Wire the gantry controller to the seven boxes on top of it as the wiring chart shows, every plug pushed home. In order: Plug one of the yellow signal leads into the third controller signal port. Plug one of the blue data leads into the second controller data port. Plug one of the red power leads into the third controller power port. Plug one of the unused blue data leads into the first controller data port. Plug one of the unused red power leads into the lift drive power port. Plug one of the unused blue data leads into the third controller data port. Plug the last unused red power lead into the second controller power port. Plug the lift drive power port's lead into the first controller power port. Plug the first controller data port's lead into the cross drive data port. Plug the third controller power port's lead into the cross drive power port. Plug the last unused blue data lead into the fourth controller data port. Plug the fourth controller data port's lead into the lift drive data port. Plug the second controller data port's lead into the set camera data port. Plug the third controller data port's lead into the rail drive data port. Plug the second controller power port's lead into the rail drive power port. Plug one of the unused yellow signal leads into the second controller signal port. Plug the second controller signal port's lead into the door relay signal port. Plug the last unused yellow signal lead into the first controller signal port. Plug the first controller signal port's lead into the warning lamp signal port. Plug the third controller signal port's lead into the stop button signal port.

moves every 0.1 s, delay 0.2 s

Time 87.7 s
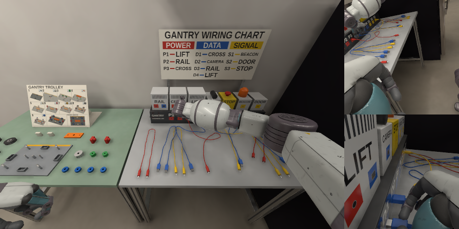C536 R546642414510588546599496486004t524538633i528569637m509556579e596575322 L397618272513597478414500448011t524464633i526419635m508446593e336526173 E500537

R499500507
R499500507
R499501508
R499501509
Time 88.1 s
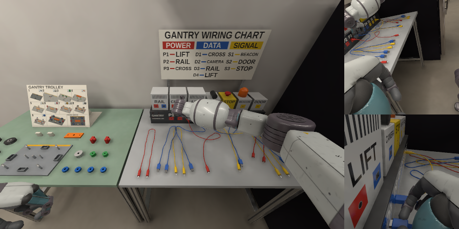C536 R546642416510588546599496486004t523538633i528569637m509556579e595575322 L397617272513597478414500448011t524464633i526419635m508446593e336526174 E500537

R499501510
R499501511
R499501510
R499501509
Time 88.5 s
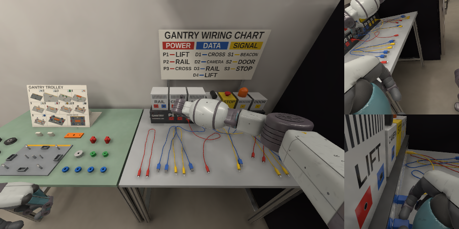C536 R545642418510588546599496486004t522539632i528569637m509556579e594576323 L397617272513597478414500448011t524464633i526419635m508446593e336526174 E500537

hold
hold
R499502506499500500500t503510497i501489494
R499502505t501500500i500499500
Rt500499500i500501500
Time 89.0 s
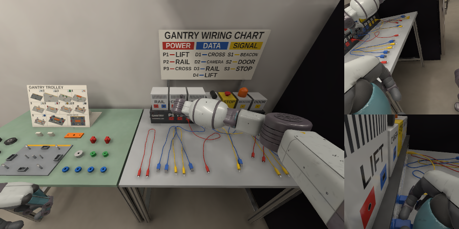C536 R545641419510588546599496486003t520539632i528570637m509556579e594576323 L397617272513597478414500448011t524464633i526419635m508446593e336526174 E500537

hold
Rt501498500
Ri500500499
Rt501494500i500504499m500500501
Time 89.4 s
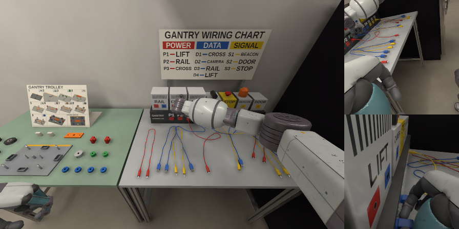C536 R545642419510588546599496486006t520538632i528572637m509556579e593575323 L397618272513597478414500448011t524464633i526419635m508446593e336526173 E500537

Rt502493502i499510498m500499506
Rt503492502i498511498m500500507
Rt504493502i498505499m500500507
R498500500t504494501m500500507
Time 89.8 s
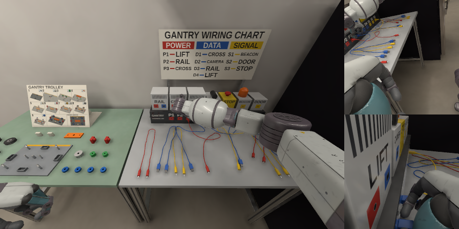C536 R545642419510588546599496486013t522534633i527580635m509555584e593575323 L397617272513597478414500448011t524464633i526419635m508446593e336526173 E500537

R498497498t504494501m500499506
R499494495i500499500m500499505
R499490486m500500503
R501489476500500500500t500499500
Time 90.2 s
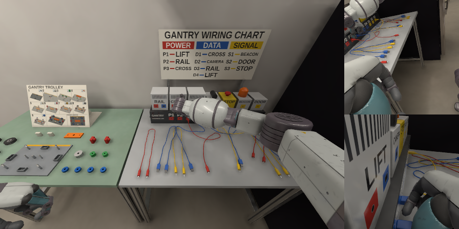C536 R545640418510588546599496486018t526529634i526581635m509554591e594575323 L397618272513597478414500448011t524464633i526419635m508446593e336526173 E500537

R504489466500498500500t498505499e527495490
R510490460500494500500e537493485
R521485459501485500500t498505500e555487474
R532481461501477501500t499503500e571480461
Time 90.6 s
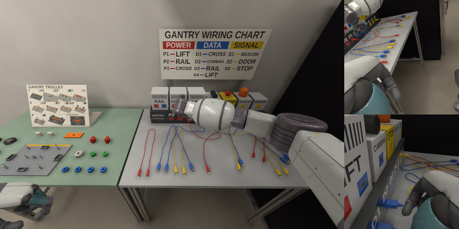C536 R546636407509588547599496488017t525530633i526581635m509554593e601574320 L397617271513597478414500448011t524464633i526419635m508446593e337526173 E500537

R538479466501472501500t500502499i500497499m500500499e576475451
R539480471501470501500t500500499i500501500m499500500e574475443 L501500499500501500500
R538483475501469502500t501500500i500500501e571475435 L500500500
R537486478501468502500t500502501i500502501m500500501
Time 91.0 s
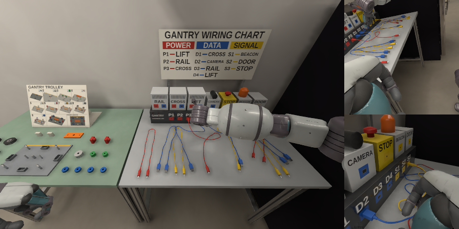C536 R560628392490587549596496527013t524534633i526579635m509554592e635564300 L397618272513597478414500449011t524464633i526419635m508446593e336526173 E500537

R538488482501467502500t500502501
R539489486501466503500
R539492488501465503500
R538495489501465503500e531482434
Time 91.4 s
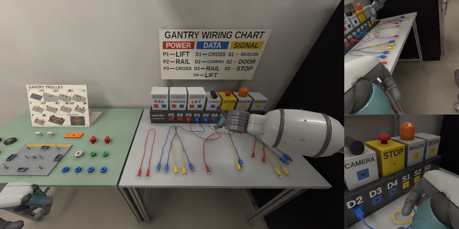C536 R575623384468586539574498567012t524535633i526581636m509554593e659556271 L397618272513597478414500449011t524464633i526419635m508446593e336526173 E500537

R533497492501469504500e520484451
R527498495501476504500e512487467
R522499496501480503500e507490479
R520499496501481502500
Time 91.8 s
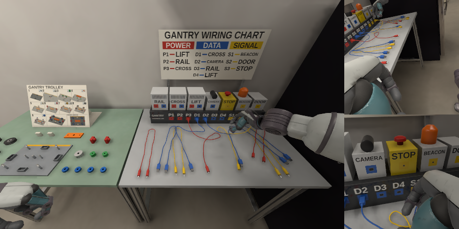C536 R586622380453585523542499591012t524536633i526581636m509554593e667551254 L397617272513597478414500449011t524464633i526419635m508446593e336526174 E500537

R519501496501483502500
R518501497500484502500
R517503498500485502500
R516503499500485501500
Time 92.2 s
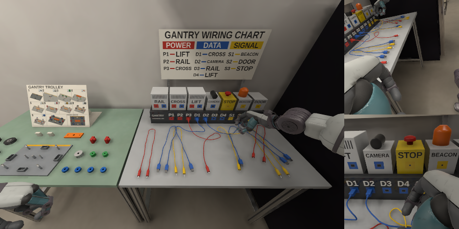C536 R594622378446584511518499598012t524536633i526581636m509554593e669548247 L397617272513597478414500449011t524464633i526419635m508446593e336526173 E500537

R516505498500485501500
R518505497500482502500e498512505
R520506496500481502500e497516508
R522508495499479502500
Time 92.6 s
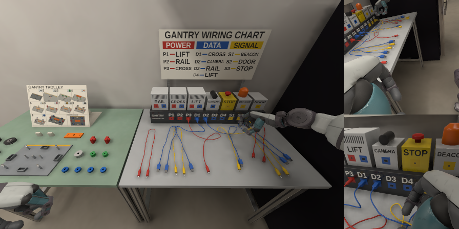C536 R602624376444583496492499600012t524536633i526581636m509554593e669550247 L397618272513597478414500449011t524464633i526419635m508446593e336526173 E500537

R526512493499474501500
R531517490499469502500
R533521487498467502500
R531524486498467502500
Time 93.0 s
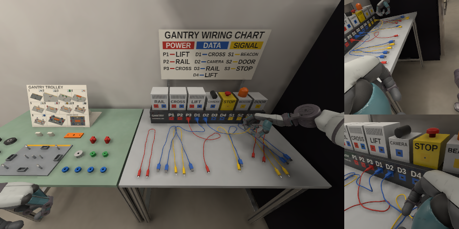C536 R613628372447582476457499590012t524536633i526581636m509554593e666557255 L397617272513597478414500449011t524464633i526419635m508446593e336526174 E500537

R520528486498469501500
R508532485498472500500
R499526488498481499500
R497516492498489498500
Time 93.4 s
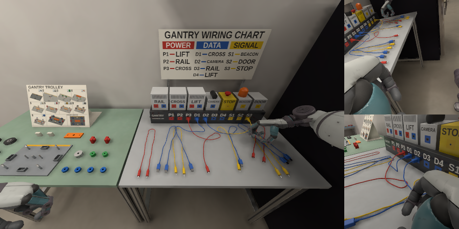C536 R622639365460580455423498564012t524536633i526581636m509554593e658566270 L397617272513597478414500449011t524464633i526419635m508446593e336526173 E500537

R499507496
hold
hold
hold
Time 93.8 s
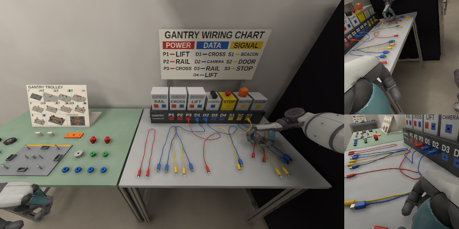C536 R622644363466580450417500556012t524536633i526581636m509554593e655568273 L397617272513597478414500449011t524464633i526419635m508446593e336526173 E500537

hold
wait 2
R499500500
hold
hold
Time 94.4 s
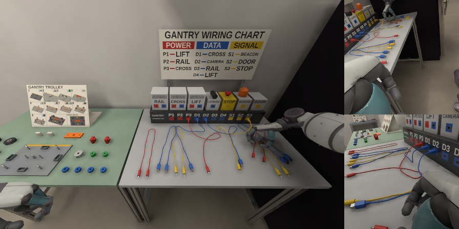C536 R622644363466580450417500556012t524536633i526581636m509554593e655568273 L397618272513597478414500449011t524464633i526419635m508446593e336526173 E500537

hold
R497500496
R493500490500499500500
R490501482
R488504478500498501500
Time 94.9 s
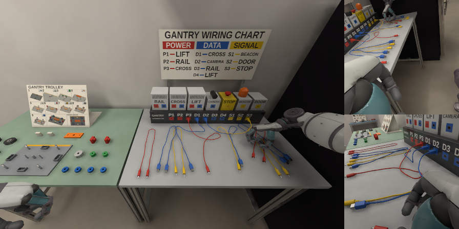C536 R621644362466580450417500556012t524536633i526581636m509554593e656568273 L397618272513597478414500449011t524464633i526419635m508446593e336526173 E500537

R489512481
R489518488e502502495
R489516496
R489509503500500500500
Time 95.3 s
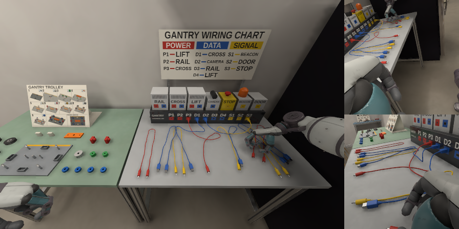C536 R616647354467580449416500554012t524536633i526581636m509554593e659568267 L397618272513597478414500449011t524464633i526419635m508446593e336526174 E500537

R490507505
R492507504
R495506503
R498504502
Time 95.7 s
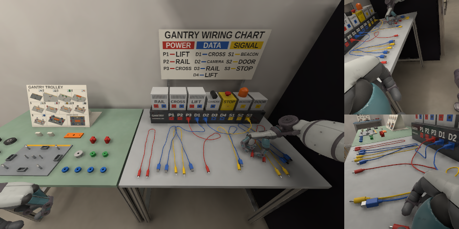C536 R612652355467580449416500554012t524536633i526581636m509554593e658569268 L397618272513597478414500449011t524464633i526419635m508446593e336526173 E500537

R500502501
hold
hold
hold
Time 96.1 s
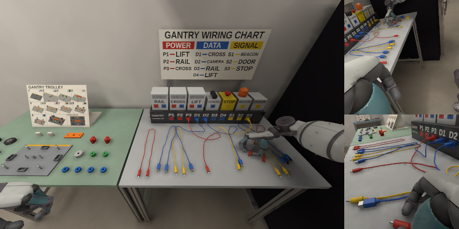C536 R611653355467580449416500554012t524536633i526581636m509554593e657570269 L397618272513597478414500449011t524464633i526419635m508446593e336526173 E500537

Ri500499500
Rt500503500i500495500
Rt500504500
Ri501494500
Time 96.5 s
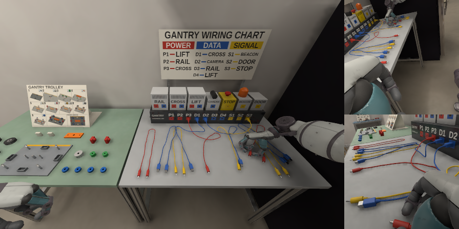C536 R611653355467580449416500554012t524536633i526581636m509554593e657570269 L397618272513597478414500449011t524464633i526419635m508446593e336526173 E500537

Ri501494500
Rt500502500i501494500
Rt500503500i501494500
Rt500504500i501494500
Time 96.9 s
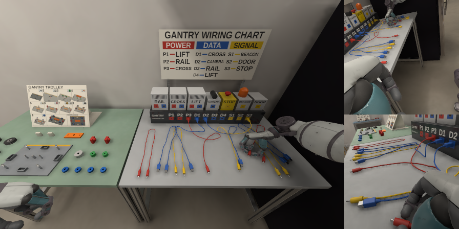C536 R611653355467580449416500554005t525539634i527574636m509554593e657570269 L397618272513597478414500449011t524464633i526419635m508446593e336526173 E500537

R500501499t500503498i500497498m500500499
Rt501508495i501492494m500500496
R500502499t501514492i502487491
Rt502516492i503485491m500500496
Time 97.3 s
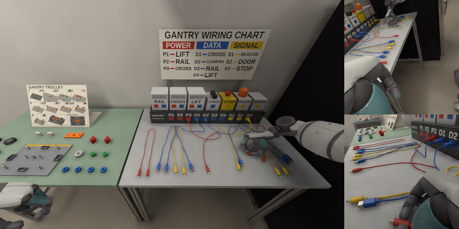C536 R611653355467580449416500554001t524541633i527570636m509554593e657570269 L397618272513597478414500449011t524464633i526419635m508446593e336526174 E500537

Rt502515494i503486492m500500496
R499501499i503485492m500500496
Rt502514494m500500496
Rt502516492i501484490m500500496
